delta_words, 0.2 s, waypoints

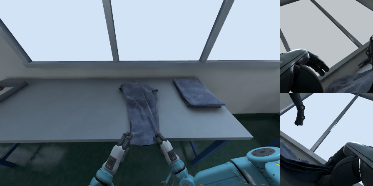R 90 538 238, -40 49 77, -17 -87 47, 0, tips 14 36 126, 22 50 126, 5 53 127. L -57 494 197, 39 53 75, -18 85 -50, 63, tips 15 -8 125, 21 -86 126, 4 -86 126. Base. Head 0 40. Camera 556, 0 64 77, 100 0 0

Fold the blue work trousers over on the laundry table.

R up 1 away 1 tipaway 0 close 1t505535484i496480490m500489494 L right 3 down 8 away 1 tipaway 0 open 4t500502500i500498500m500498500 B501500500 E503500
